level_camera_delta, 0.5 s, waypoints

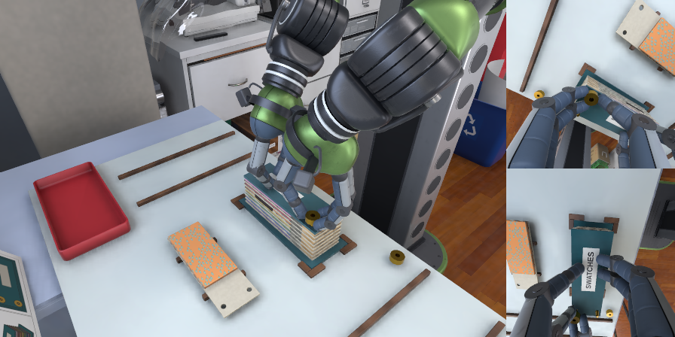R 27 352 450, 0 100 0, 69 0 73, 17, tips 0 -18 145, 12 16 146, -12 17 146. L 74 347 355, 1 100 1, -89 1 45, 11, tips 0 18 145, 12 -12 146, -12 -8 146. Base. Camera 446, -2 60 80, 100 3 0

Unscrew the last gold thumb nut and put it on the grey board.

R500502501500500500502t500500499i500501500m500500500 L500499499499409500489t500490496i500506497m500505498 B500500500
